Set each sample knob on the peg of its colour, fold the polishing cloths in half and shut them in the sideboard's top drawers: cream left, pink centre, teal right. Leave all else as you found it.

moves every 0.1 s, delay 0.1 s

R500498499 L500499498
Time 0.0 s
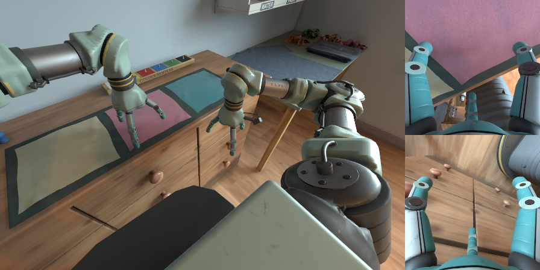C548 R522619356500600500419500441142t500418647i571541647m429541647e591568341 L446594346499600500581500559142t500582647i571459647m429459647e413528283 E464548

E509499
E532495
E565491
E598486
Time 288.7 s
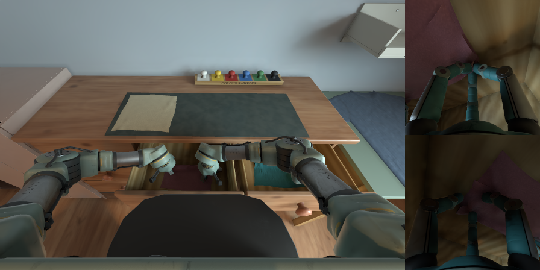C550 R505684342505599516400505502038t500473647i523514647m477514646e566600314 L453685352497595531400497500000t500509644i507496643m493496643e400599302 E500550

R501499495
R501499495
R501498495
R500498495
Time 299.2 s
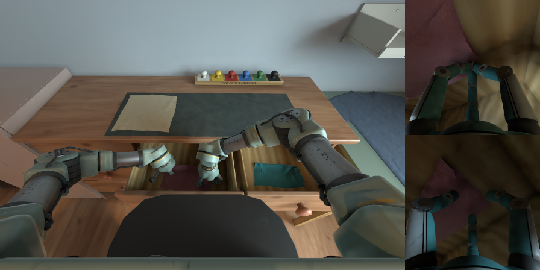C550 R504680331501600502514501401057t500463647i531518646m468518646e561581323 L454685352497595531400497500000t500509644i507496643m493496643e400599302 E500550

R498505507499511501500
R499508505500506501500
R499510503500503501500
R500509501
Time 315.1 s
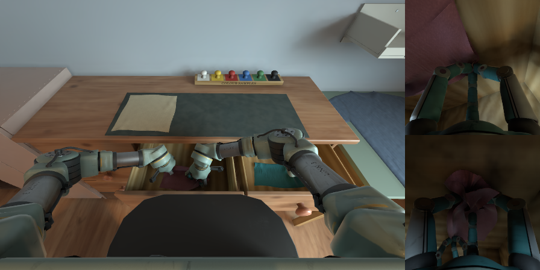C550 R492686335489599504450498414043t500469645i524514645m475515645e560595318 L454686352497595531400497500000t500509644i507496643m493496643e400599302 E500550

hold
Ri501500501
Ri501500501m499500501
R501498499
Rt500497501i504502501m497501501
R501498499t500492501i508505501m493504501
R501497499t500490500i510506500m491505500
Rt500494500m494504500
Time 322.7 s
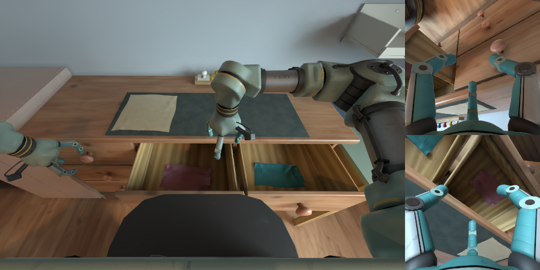C550 R515611336501600500402501481095t500444647i548528646m452528647e584549323 L373631328510595528401508506067t500542647i536479647m464479647e353554244 E500550

R505492507501505500500 L454532496519502495500t500502500i503498500m498498500
R505493507500505500500 L465529497519501495500
R505494507500504500500 L476524498517501496500
R505495506500504500500t500499500m499500500 L485519499516500497500t500502500i501499500m498499500
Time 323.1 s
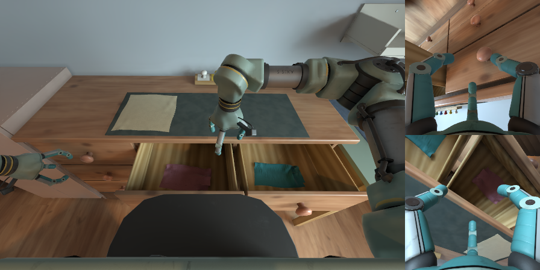C550 R516609338501600501401501486097t500443647i549528647m451529647e585547323 L358641327517587546402514511073t500545647i539477647m462478647e353554238 E500550

R505495504 L492516500513501497500
R504496504500503500500 L496513500511500498500
R504496503 L498512500509500498500i501500500
R503497503500502500500 L500511500509500498500
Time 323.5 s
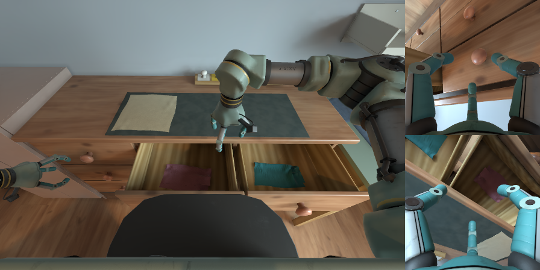C550 R517607340501600500401501490098t500443647i549528646m451528647e586546322 L354647327521578558402515515076t500546647i539477647m460477647e353555239 E500550

R503496503500502500500 L500510500509501498500t500501500i501500500m499500500
R503496503500502500500 L501511501509501498500
R504496503500503500500 L502511502510501498500i501499500
R504496503 L502512502511501497500
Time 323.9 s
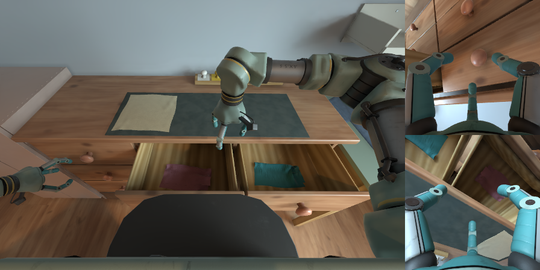C550 R518607342501600500400501492098t500443647i549528646m451528647e586546322 L354651328524572565403517517077t500547647i540477647m460477647e353557241 E500550

R504496504500503500500i501500500 L503513503512501497500t500501500i502499500m499499500
R505495506500504500500 L504517507515501497500
R505494507500504500500 L507522512518501496500t500502500m498499500
R506493508501504500500 L510524517519501496500
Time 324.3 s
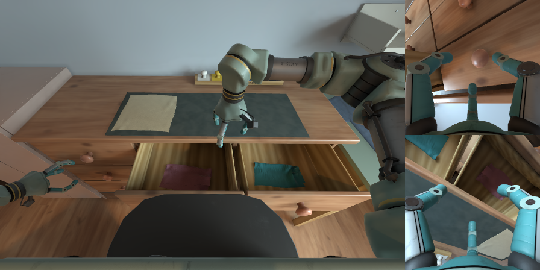C550 R519606343501600500400501496098t500443647i549528647m451528647e587545322 L355656329528562573404518521079t500548647i541476647m459476647e353561247 E500550

R505494507501504500500 L512522520518501496500t500501500
R505495505 L511516518514500497500
R504496503500502500500 L510510514510500498500
hold
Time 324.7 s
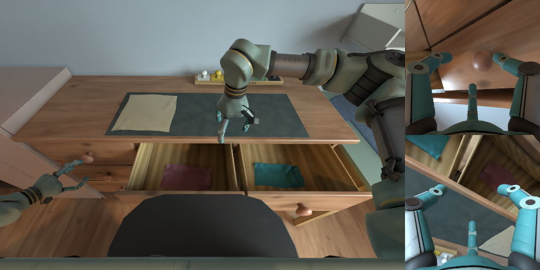C550 R521604346501600501400501500098t500443647i550528647m451528647e587544321 L359663335531546583405519526081t500549647i542476647m458476647e357574257 E500550

hold
hold
hold
L501499500
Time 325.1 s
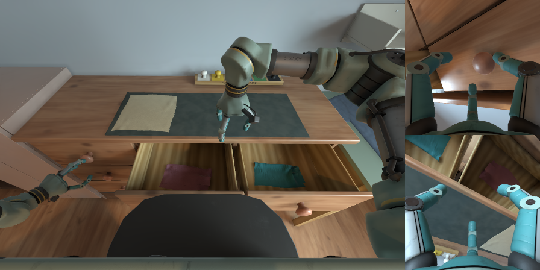C550 R521604346501600500400501501098t500443647i550528647m451528647e587544322 L360664337532542585405518526081t500549647i542476647m458476647e359577260 E500550

L501499502
L500499504
L500498506e503504510
L500498507
L500498507
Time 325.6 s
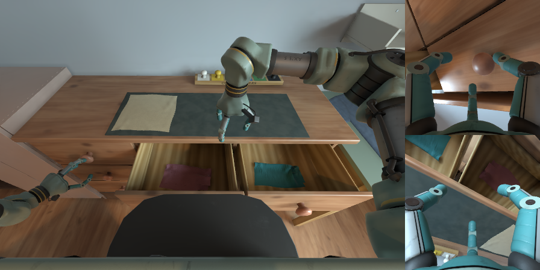C550 R521604346501600500400501501098t500443647i550528647m451528647e587544322 L360665338532542585405518526081t500549647i542476647m458476647e359578260 E500550

L500499507
L500499507
L500499507
L500498507
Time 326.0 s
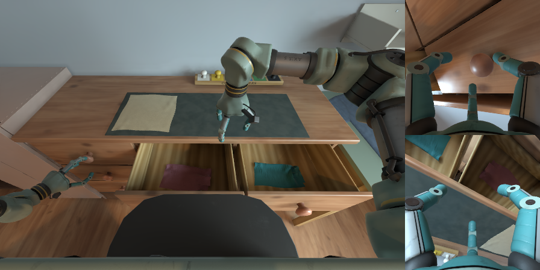C550 R521604346501600500400501501098t500443647i550528647m451528647e587544321 L359665341532542585405518526081t500549647i542476647m458476647e360579263 E500550

L500498507
L500498507
L501498507
L501498506
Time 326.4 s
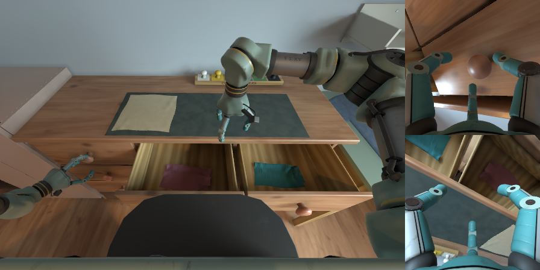C550 R521604346501600500400501501098t500443647i550528647m451528647e587544322 L359665344532542585405518526081t500549647i542476647m458476647e361579264 E500550

L501498506
L501498506t500498500i499501500m502501500
L501498507t500496500i495503500m505503500
L501499507t500499500i499500500m501500500
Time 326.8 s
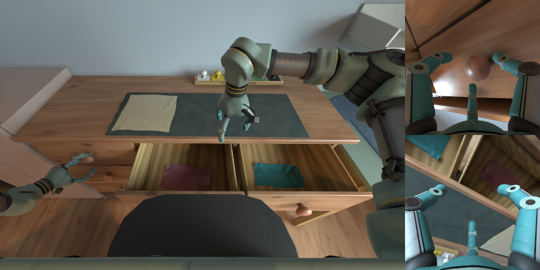C550 R521604346501600500400501501098t500443647i550528647m451528647e587544321 L359665346532542585405518526081t500549647i542476647m458476647e361580265 E500550

L501499507
L501498507t500501500i501499500m499499500
L501498507t500495500i496503500m504503500
L501497507i496503500m504503500
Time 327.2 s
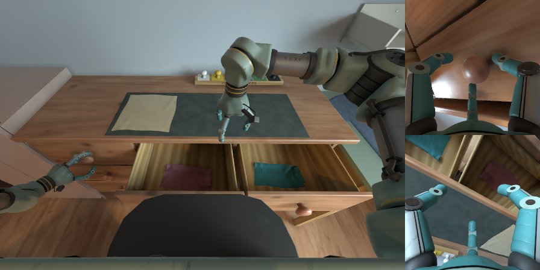C550 R521604346501600500400501501098t500443647i550528647m451528647e587544321 L359665348532542585405518526078t500547647i540477647m459476647e362581267 E500550

L501498507t500495500i496503500m504503500
L501498506t500494499i493504499m507504499
Lt500499500i499500500m501500500
hold
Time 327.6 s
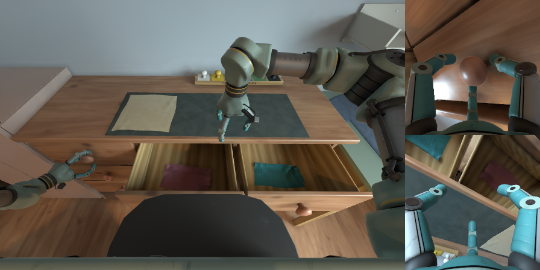C550 R521604346501600500400501501098t500443647i550528647m451528647e587544321 L359665351532542585405518526065t500541647i535480647m464480646e363582269 E500550

Lm498499500
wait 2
Lt500495500i496503500m504502500
hold
Lt500495500i496503500m504502500
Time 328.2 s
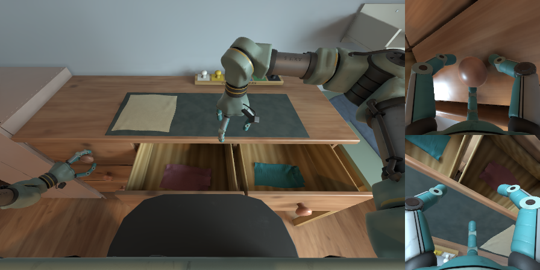C550 R521604346501600500400501501098t500443647i550528647m451528647e587544321 L359665351532542585405518526064t500540647i535480647m465480646e363582269 E500550

Lt500496500i496502500m504502500
Lt500498499i497501499m502501499
Lt500491497i488506496m511506497
Lt500497499i496502499m503502499
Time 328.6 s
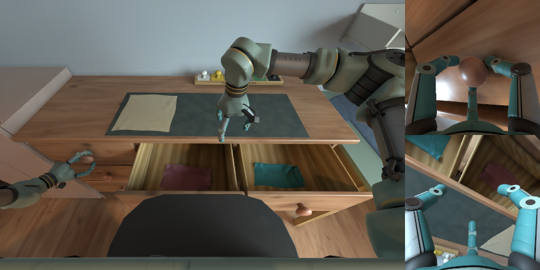C550 R521604346501600500400501501098t500443647i550528647m451528647e587544321 L359665351532542585405518526053t500534647i530483647m470482646e363582269 E500550

Lt500491498i489507497m510506497
Lt500487496i482511493m516509494
Lt500482493i475515488m523513489
hold
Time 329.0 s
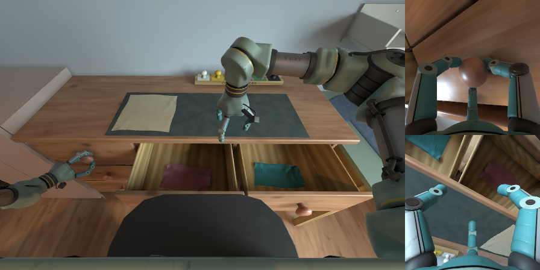C550 R521604346501600500400501501098t500443647i550528647m451528647e587544321 L359665351532542585405518526043t500528645i527485646m475486645e363582269 E500550

L500497498501500500500i475514488
Lm521511490
hold
Li475513488m521510490
hold
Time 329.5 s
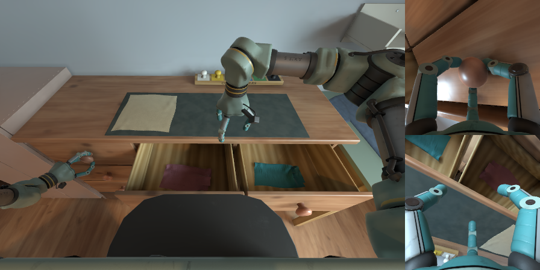C550 R521604346501600500400501501098t500443647i550528647m451528647e587544321 L359665351532542585405518527041t500527645i526485645m475487645e363582269 E500550

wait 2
L500497497
L500497495
L500497493
L500497491
L500497489m522509490
L500497488
L500497488
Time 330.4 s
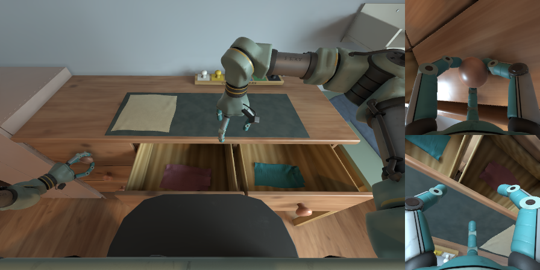C550 R521604346501600500400501501098t500443647i550528647m451528647e587544321 L359665350532542585405518527041t500527645i526485645m475487645e363582268 E500550

L500496489
L500496491
hold
hold
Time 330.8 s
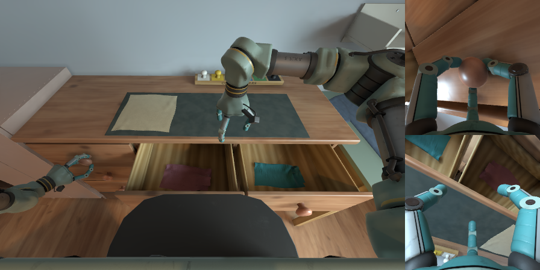C550 R521604346501600500400501501098t500443647i550528647m451528647e587544321 L359665348532542585405518527041t500527645i526485645m476487645e362581266 E500550

hold
L500497493
L500496488
L500496481m523508490
L500496475
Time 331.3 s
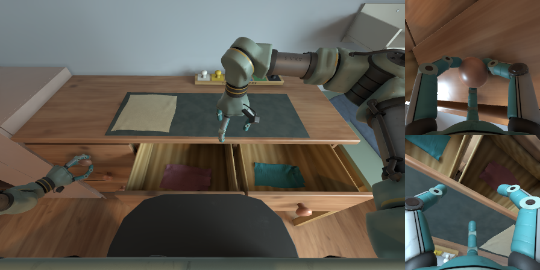C550 R521604346501600500400501501098t500443647i550528647m451528647e587544321 L359665346532542585405518527041t500528645i526485645m476487645e362581265 E500550

L500496469
L500497464
L500497459e493492483
L499497455
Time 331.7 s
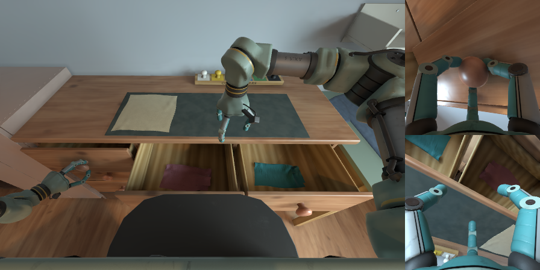C550 R521604346501600500400501501098t500443647i550528647m451528647e587544321 L359665339532542585405518527040t500527645i527486645m477487645e360578260 E500550

L499497452i473512487m522506490
L499497450i474511488
L500497449
L500497449
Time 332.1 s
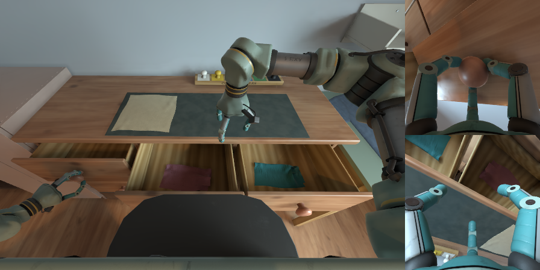C550 R521604346501600500400501501098t500443647i550528647m451528647e587544321 L359665325532542585405518527040t500527645i527485645m477487645e357576254 E500550

L499497450
L499498452
L499498455
L500498459
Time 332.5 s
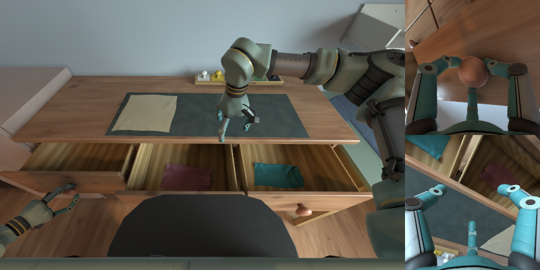C550 R521604346501600500400501501098t500443647i550528647m451528647e587544321 L359665311532542585405518527040t500527645i527485645m477487645e356573248 E500550

L500497463
L500497467i473513487
L500497473
L500497478i474512488
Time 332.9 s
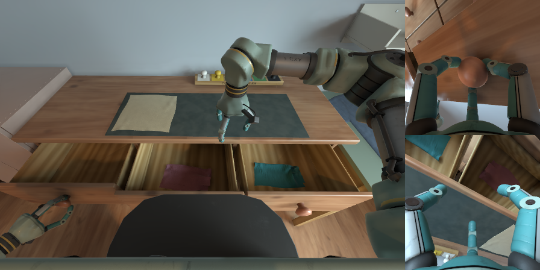C550 R521604346501600500400501501098t500443647i550528647m451528647e587544321 L359665300532542585405518527040t500527645i527485645m477487645e355573245 E500550

L500498483
L501498487
hold
Lt501486494i473513487
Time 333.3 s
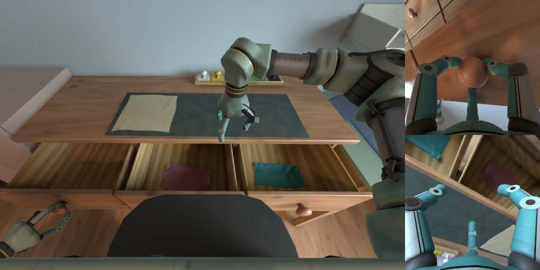C550 R521604346501600500400501501098t500443647i550528647m451528647e587544321 L359665295532542585405518527040t500527645i527485645m477487645e355573244 E500550

hold
hold
L501498499500500500500
hold
hold
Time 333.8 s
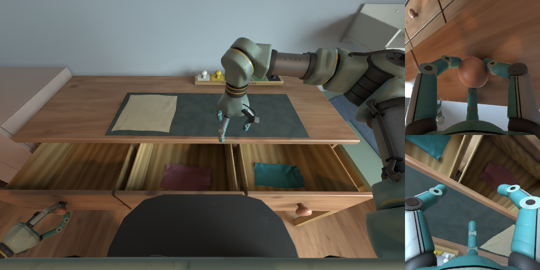C550 R521604346501600500400501501098t500443647i550528647m451528647e587544321 L359665294533542585406518527040t500527645i527485645m477487645e355573244 E500550

hold
L501498499500500500500
hold
Lt501486494m521506490
hold
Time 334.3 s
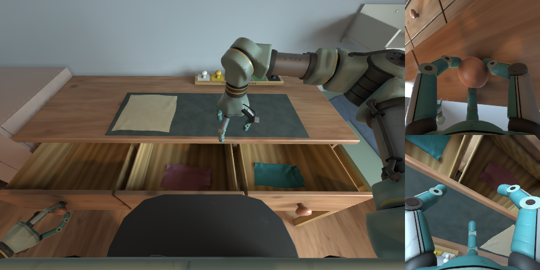C550 R521604347501600500400501501098t500443647i550528647m451528647e587544322 L359665294533542584406518528040t500526645i527485645m477487645e355572244 E500550

Lt501491496i480509492m514505494
Lt500497499i494503498m504501498
Lt500501500i501500500m499500500
Lt500502500i502499500m498499500
Lt500503500i502499500m498498500
Li501499500m498498500
hold
Lt500502500m497499500
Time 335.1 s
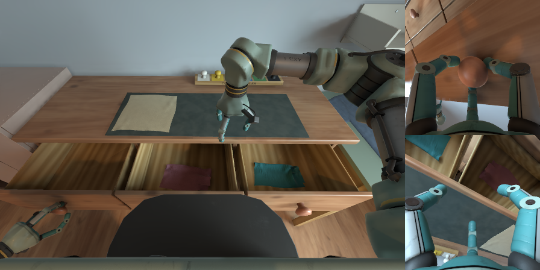C550 R521604347501600500400501501098t500443647i550528647m451528647e587544322 L359665294533542585406519528047t500531645i530483646m474485645e355572244 E500550

Lt500507501i503498501m493497501
L500498496501499500500t500512502i508495501m490494502
L500498494t500507501i504497500m494496501
L500498493t500510500i509495500m491494500
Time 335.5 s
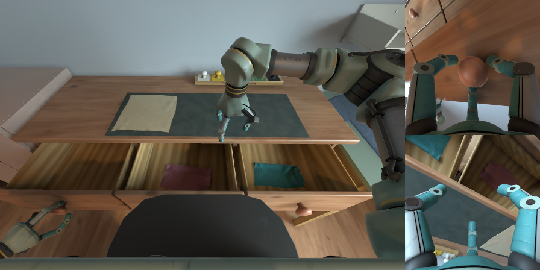C550 R521604347501600500400501501098t500443647i550528647m451528647e587544322 L359665294533542585406518527062t500539646i534480646m466481646e355572244 E500550

L500498494t500507500m493496500
L500498492t500506500
L499496487
L498491477
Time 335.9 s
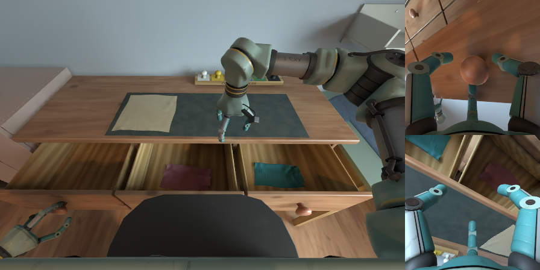C550 R521604347501600500400501501098t500443647i550528647m451528647e587544322 L359665292532541585405518527078t500547646i541477646m459476646e355573244 E500550

L497483471499501500500t500501500i501499500m499500500
L495470474497504498500
L493458482495508496500t500502500m498499500
L493448492494512494500t500501500
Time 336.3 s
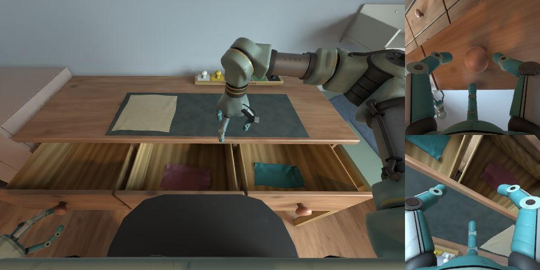C550 R521604347501600500400501501098t500443647i550528647m451528647e587544322 L357659284534543584406520528080t500548646i542476646m459476646e354568241 E500550

L493442499493514493500t500501500i501499500
L492440504492515493500t500501500
L492440508492515494500t500502500i502499500m499499500
L492444516491515494500
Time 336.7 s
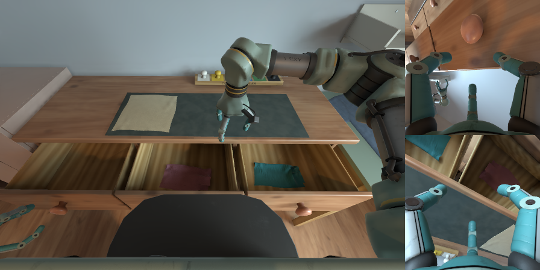C550 R521604347501600500400501501098t500443647i550528647m451528647e587544322 L355642284550546574413530540083t500550646i543475646m457475646e353552234 E500550

L493449526489513494500t500502500i502499500m498499500
L494458538485510495500
L495468547482507497500t500502500i502499500m497499500
L496478554481504499500
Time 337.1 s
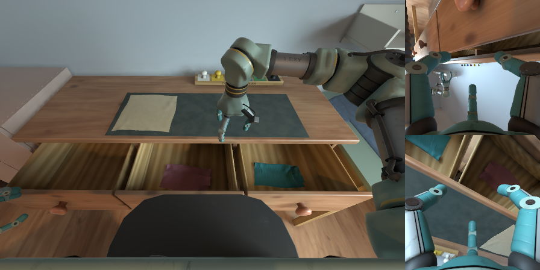C550 R521604347501600500400501501098t500443647i550528647m451528647e587544322 L354627293562551560422541547087t500552646i544474646m456474646e353542231 E500550

L498486559482503499500t500503500i503498500m497499500
L501491561482502499500i502499500m498499500
L505493560482502500500t500503500i502499500m498498500
L512492557482501501500m499499500
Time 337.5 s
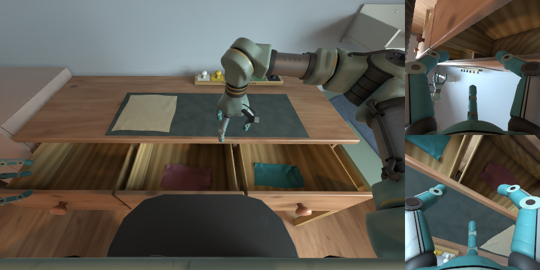C550 R521604347501600500400501501098t500443647i550528647m451528647e587544322 L353623311565561545424551541092t500554646i547473646m453473646e353546237 E500550

L521490553482499504500i502499500m499499500
L532489546484497509500
L541488539487496513500
L549487532489495516500
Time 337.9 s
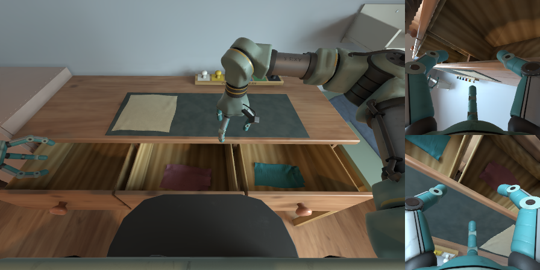C550 R521604346501600500400501501098t500443647i550528647m451528647e588544321 L360621328562571532422554531095t500556646i548472646m452472646e353557246 E500550

L555487526490495516500m499499500
L558487523491495515500
L558487522491495515500
L558487521491495515500e508517535
